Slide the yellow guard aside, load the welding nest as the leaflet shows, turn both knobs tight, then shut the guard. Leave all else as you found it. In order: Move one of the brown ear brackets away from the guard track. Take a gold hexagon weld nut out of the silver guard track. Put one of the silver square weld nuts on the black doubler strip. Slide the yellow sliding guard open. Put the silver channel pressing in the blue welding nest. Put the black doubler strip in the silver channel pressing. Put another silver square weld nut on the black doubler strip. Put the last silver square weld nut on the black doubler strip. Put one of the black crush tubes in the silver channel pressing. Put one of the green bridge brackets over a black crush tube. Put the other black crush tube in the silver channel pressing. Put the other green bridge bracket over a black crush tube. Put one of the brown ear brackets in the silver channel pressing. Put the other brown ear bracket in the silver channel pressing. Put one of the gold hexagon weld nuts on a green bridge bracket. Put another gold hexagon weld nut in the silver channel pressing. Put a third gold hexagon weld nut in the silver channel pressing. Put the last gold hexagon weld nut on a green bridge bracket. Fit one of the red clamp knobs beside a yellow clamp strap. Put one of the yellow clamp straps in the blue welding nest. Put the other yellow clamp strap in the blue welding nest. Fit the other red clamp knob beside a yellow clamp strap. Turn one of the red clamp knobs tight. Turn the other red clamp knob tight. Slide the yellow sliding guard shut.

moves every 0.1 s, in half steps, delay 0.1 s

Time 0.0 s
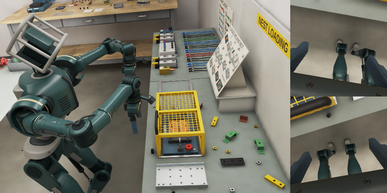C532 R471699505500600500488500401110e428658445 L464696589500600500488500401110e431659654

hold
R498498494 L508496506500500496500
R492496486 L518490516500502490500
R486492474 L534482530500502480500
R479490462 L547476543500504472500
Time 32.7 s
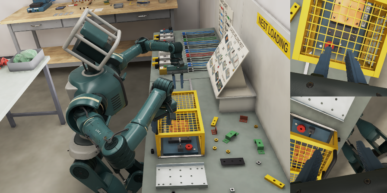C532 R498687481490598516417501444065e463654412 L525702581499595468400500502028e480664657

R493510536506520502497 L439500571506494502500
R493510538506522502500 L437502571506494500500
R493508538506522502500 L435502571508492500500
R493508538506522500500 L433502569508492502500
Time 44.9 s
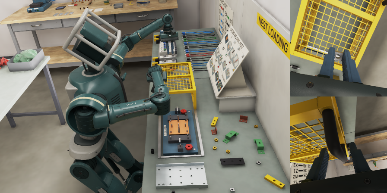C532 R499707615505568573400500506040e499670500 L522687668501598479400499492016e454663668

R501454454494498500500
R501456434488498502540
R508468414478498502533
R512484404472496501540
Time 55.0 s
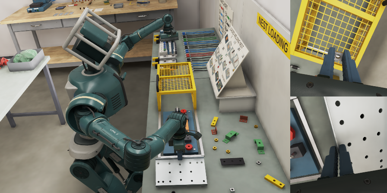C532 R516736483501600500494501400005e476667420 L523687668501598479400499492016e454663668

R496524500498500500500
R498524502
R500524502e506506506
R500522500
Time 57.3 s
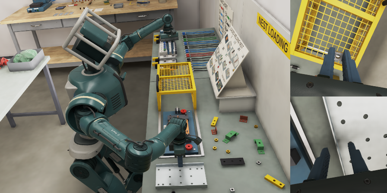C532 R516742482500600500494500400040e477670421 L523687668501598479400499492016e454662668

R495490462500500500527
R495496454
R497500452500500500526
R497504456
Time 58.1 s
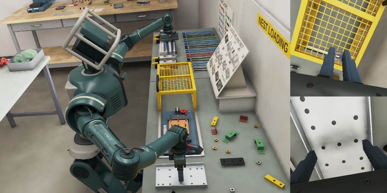C532 R514742468501600500494500400087e466669413 L522687668501598479400499492016e454662668

R500526500
R500514502
hold
R500500500
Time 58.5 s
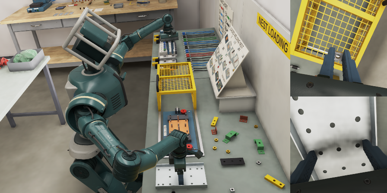C532 R514748468500600500495500400087e467671413 L523687668501598479400499492016e454662668

hold
hold
hold
R500500500500500500522
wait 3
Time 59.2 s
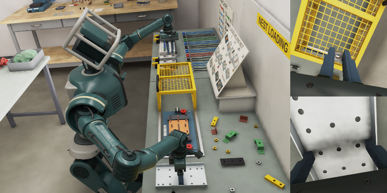C532 R514748468500600500494500400097e467671413 L523687668501598479400499492016e454662668

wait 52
R500496500
R500490500
R502482500
R502472500e500482498
R502468502
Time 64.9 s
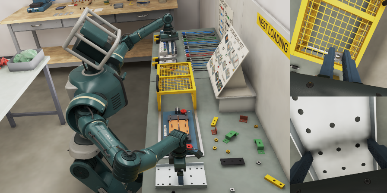C532 R514747468500600500494500400104e467671413 L523687668501598479400499492016e454663668

R502472500
R502474500
R498482498
R498486500
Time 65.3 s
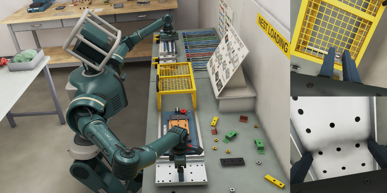C532 R514742468500600500494500400104e467668413 L523687668501598479400499492016e454664668

hold
hold
hold
R500482502
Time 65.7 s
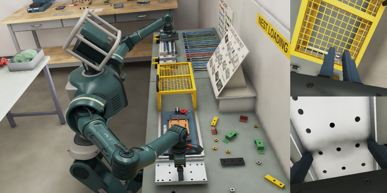C532 R514741467500600500495500400104e466668413 L523687668501598479400499492016e454664668

R500466504
R502446502
R500438502
R500434502
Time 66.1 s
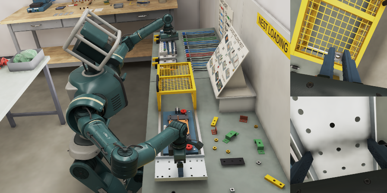C532 R514734468500600500495500400104e466666412 L523687668501598479400499492016e454664668

R498440506500502500500
R500452514500510500500
R502466524500516500500
R503478534500522500500
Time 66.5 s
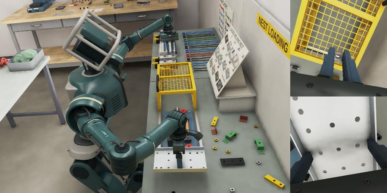C532 R514724470500600500490500401104e466662412 L523687667501598479400499492016e454664668

R505486540500526500500
R503492542500528500500
R501494542500528500500e530490523
R503496542500528500500
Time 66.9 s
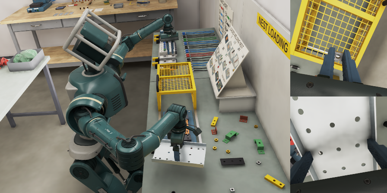C532 R515722478500600499471499404104e471661416 L523687668501598479400499492016e454664668

R505494542500528498500
R505496542500528500500
R503492544502526500500
R503494542502526500500
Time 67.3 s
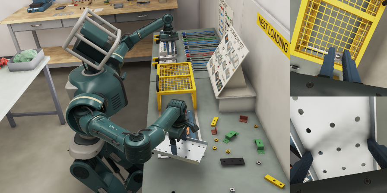C532 R516722486500600499452499412104e477660422 L523687668501598479400499492016e454663668

R503494542500526500500
R503494540500528500500
R503492542500528500500
R503494540500528498500
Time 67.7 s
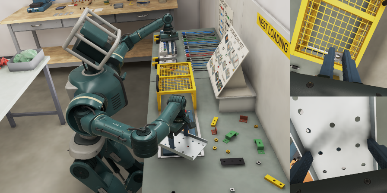C532 R517722495500600500435500424104e483660427 L523687668501598479400499492016e454663668

R505494540500526498500
R505494542500526500500e523490532
R503492544500526500500
R503492542500528500500
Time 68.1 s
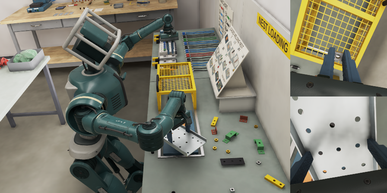C532 R518722504500600499421500438104e488659434 L523687667501598479400499492016e454663668

R503492542500528500500
R503492542500526500500
R505494546500526500500
R505496548502526500500
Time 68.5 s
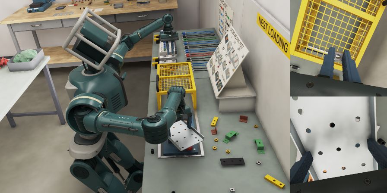C532 R518721513500600499410500456104e493658442 L523687668501598479400499492016e454663668

R503498552502526500500
R503496558500526498500
R505496562500526498500
R505498564500526500500
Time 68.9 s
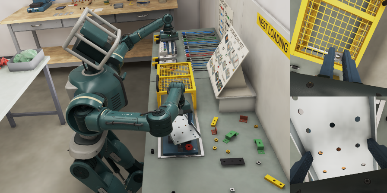C532 R519722522500600500404500472104e497659451 L523687668501598479400499492016e454663668

R505500562500526500500
R505498564500526500500
R505498564500526500500
R503502560500524500500
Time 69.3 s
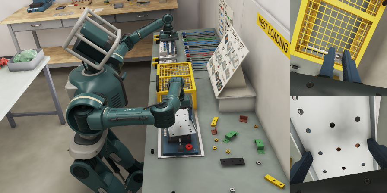C532 R520722536500600499400500491104e501659464 L523687668501598479400499492016e454663668

R503510550500520500500
R503518530
R502522510
R500514500
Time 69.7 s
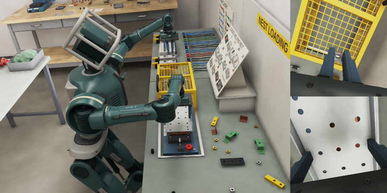C532 R521726546499600499400499506104e502661474 L523687668501598479400499492016e454663668

hold
hold
hold
R498498500
R496502500
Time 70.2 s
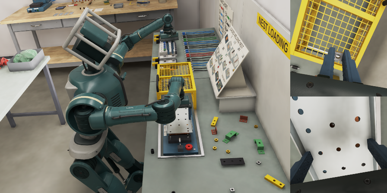C532 R521728546499600499400499505104e502663474 L523687668501598479400499492016e454663668

R498506500
R500508500
R500508500
R500508502
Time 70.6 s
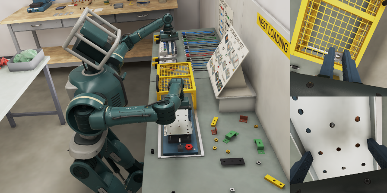C532 R521730546499600499400499505104e502664475 L523687668501598479400499492016e454663668

R500508500
R498508500
R498508498
R498508500
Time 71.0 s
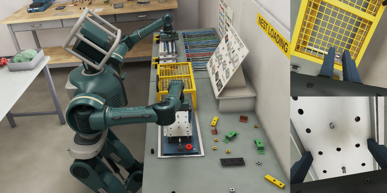C532 R521733546499600499400499505104e502665475 L523687668501598479400499492016e454663668

hold
R500498500
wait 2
R500500500
R500504500e500494500
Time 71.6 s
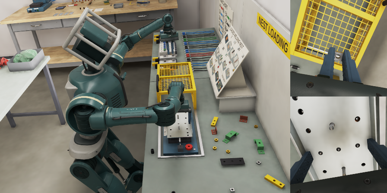C532 R521734546499600499400499505104e502666475 L523687668501598479400499492016e454663668

R498508500
R500508500
R500510500
R500510498
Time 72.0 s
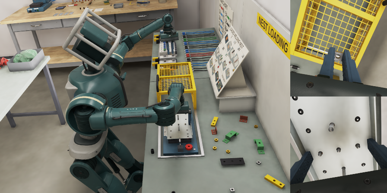C532 R520737546499600499400499505104e502667475 L523687668501598479400499492016e454663668

R498510498
R498510498
hold
hold
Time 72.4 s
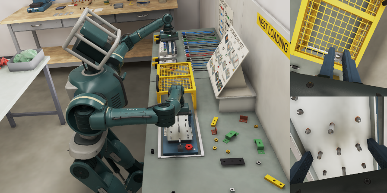C532 R521739546500600499400500505104e502668475 L522687668501598479400499492016e454663668

R498506500500502500490
R498504500
hold
hold
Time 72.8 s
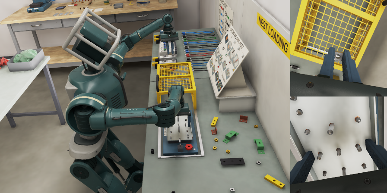C532 R520739546499600499400500506097e502668475 L523687668501598479400499492016e454663668

hold
R500480498 L498500494
R500460498 L496500488
R500438496 L492500482
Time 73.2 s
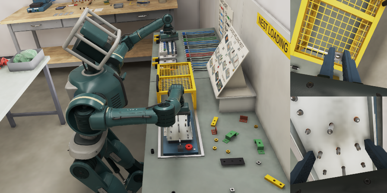C532 R520738546499600499400499506094e502667475 L522687667501598479400499492016e453663668

R500428492500496500495 L490500478500502500500
R508434478498488500500 L488502474
R515450462496476500490 L489502472500502500500
R523466448496470500500 L490502474500502500500
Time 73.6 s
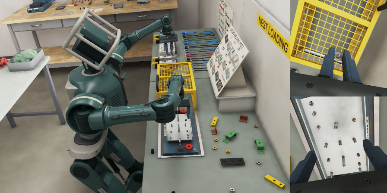C532 R521724543500600499400500500085e502660472 L520687662501598479400500493016e451663668

R525474440498466500495 L492500474
R527480436496466500500 L490500474498502500500
R527480438496466498495 L490502474
R527486440496466498500 L488502476500504500500
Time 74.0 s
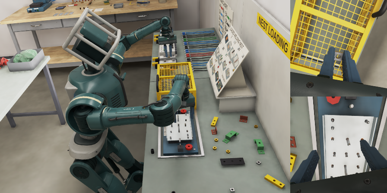C532 R527718530501600496403500476075e500657463 L518688656501598479400500494016e449663669

R527492442496464500500 L488502476
R527500448498464500500 L488500476500502500500
R527504454498466498496 L490502474
R529508457498466498500 L490500474500502500500
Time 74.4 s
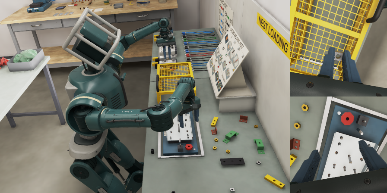C532 R532717520503600495411500455074e498656455 L516688652501598479400500496016e447663669

R529512459498466498500 L488500474
R531514459500466498500 L488500474500502500500
R529514459498466498496 L490502474498502500500
R529514459498466500500 L490502474498504500500
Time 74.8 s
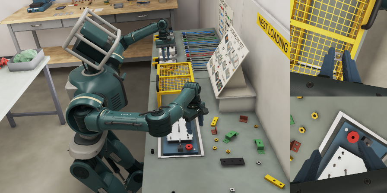C532 R539719510506600496426501432067e496658450 L514688646500598479400500497016e445663669

R527514458498464500497 L490502474
R527512458500464498500 L490500474
R527510458500466498500 L490500474500502500500e502506500
R529510461498466498500 L488502474
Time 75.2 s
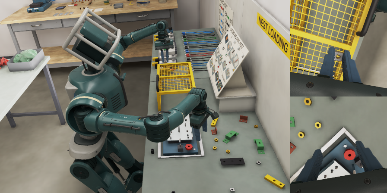C532 R544722502507600496446501416063e495660445 L512688640500598478400500499016e444663669

R531510461498466498496 L490502474500502500500
R531510461498466498500 L490500474500502500500
R531512459498466498500 L488502474
R531512459500464498500 L488502474500502500500
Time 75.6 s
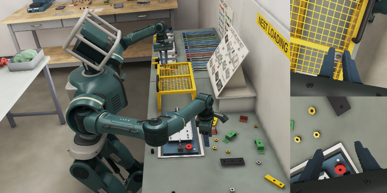C532 R551724494509600497468500405059e493662442 L510689635500598479400500500016e444663669

R529512459500466498497 L490500474
R521508466498472498507 L492500478500502500500
R514506476498480500500 L494500486
R508502488500490500500 L496500494
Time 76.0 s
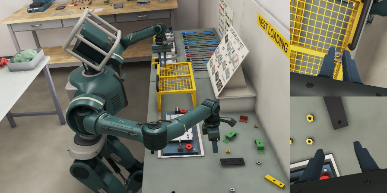C532 R556726486511599499490500400056e492664440 L508689630500598479400500501016e444663669

R504502496500496500500
hold
R500500502
hold
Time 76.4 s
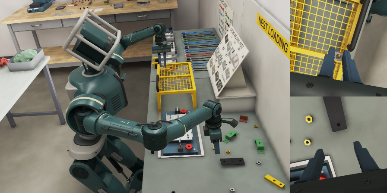C532 R557727485510599499493500400056e492664440 L508689629500598479400500502016e444663669

hold
hold
B505500500
B517500500
B532500500
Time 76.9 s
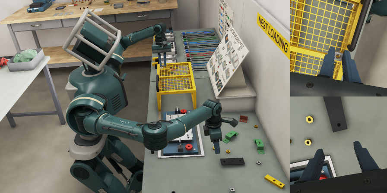C532 R558726485511599499493500400056e492664440 L509689629500598479400500501016e445663669

L506502498500502502500 B542500501
B542500501
B531500500
hold
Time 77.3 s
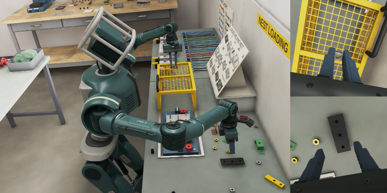C532 R574727483510599499493500400056e507664438 L525689627499598479400499502016e460663667

hold
hold
hold
hold
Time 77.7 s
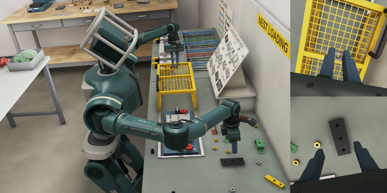C532 R575726483511599499493500400056e511664438 L526689627499598479400500502016e463663667

hold
hold
R500510500500500502500
R498524498500498504500
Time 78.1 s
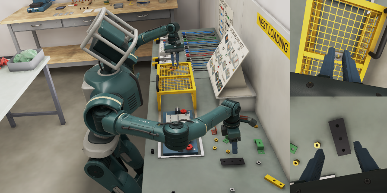C532 R575727483510599499493500400056e511664438 L526689627499598479400500502016e463663667

R498538498500498508500
R500546498500498510500
R500552498502498510500
R502552498502498508500
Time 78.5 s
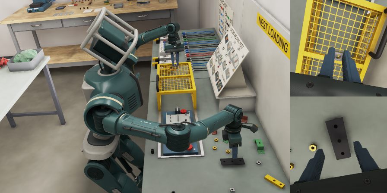C532 R575735483504600499495499400056e512668440 L526689627499598479400500502016e463663667

R500552498500498506500
R500550500500498504500
R500540500
R500528500
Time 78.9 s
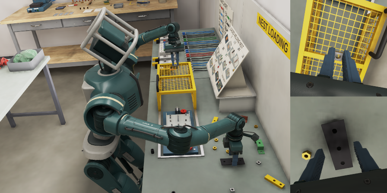C532 R575745482500600500496500400056e513673443 L526689627499598479400500502016e463663667

R500514500500500500500
hold
hold
R500500500
R500500500500500500460
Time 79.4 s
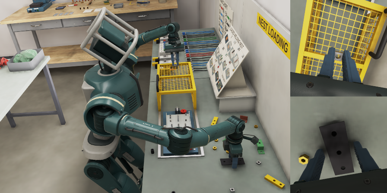C532 R575748482500600500496500400056e513675444 L526689627499598479400500502016e463663667

R500500500500500500460
R500500500500500500460
R500500500500500500460
R500500500500500500490
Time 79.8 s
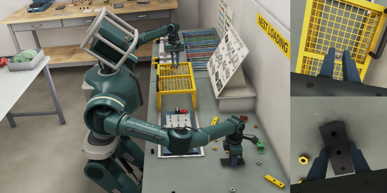C532 R575748482500600500496500400040e513675444 L526689627499598479400500502016e463663667

R500500500500500500490
R500500500500500500490
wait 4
R502482498
R502462498
R504438500
R500428504
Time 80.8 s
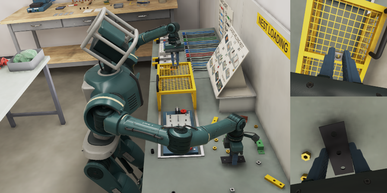C532 R576743482500600500496500400039e513674443 L526689627499598479400500502016e463663667

R492430512
R480440524
R463454537
R451466547500502500500
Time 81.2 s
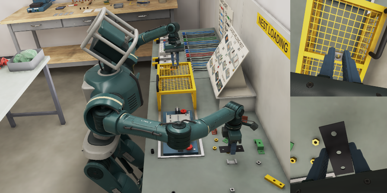C532 R574731484500600500496500400039e513667441 L526689627499598479400500502016e463663667

R445474553
R445474557
R445474557
R445478559
